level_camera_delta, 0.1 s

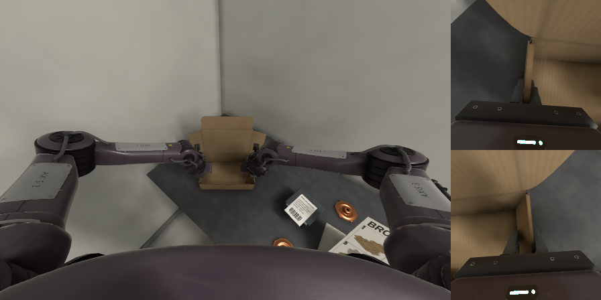R 123 671 386, 1 89 45, 100 0 -2, 29. L -118 690 391, 0 91 40, 100 0 0, 9. Base. Head 0 53. Camera 713, 0 80 60, 100 0 0

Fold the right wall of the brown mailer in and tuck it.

R505509500497500499471 L500506499502500500491 B500500500
